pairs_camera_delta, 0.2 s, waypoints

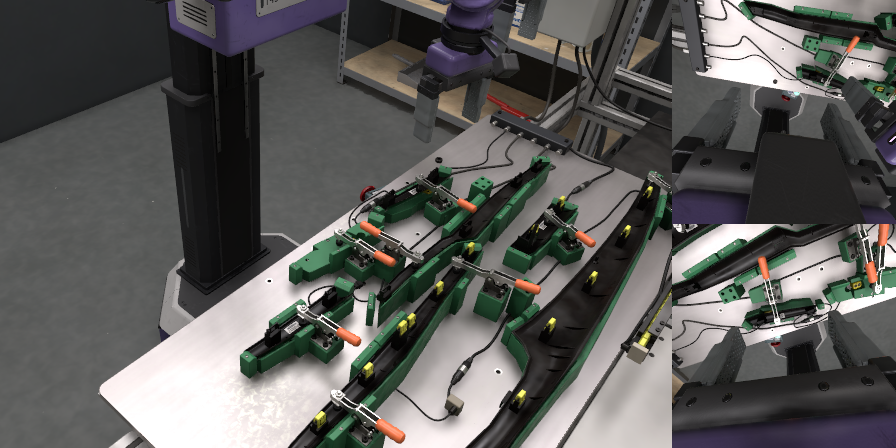R 166 -152 960, -7 76 64, -78 36 -51, 94. L 273 -287 1002, -7 77 64, -65 45 -61, 94. Camera 682, 7 -77 -64

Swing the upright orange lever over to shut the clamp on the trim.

done
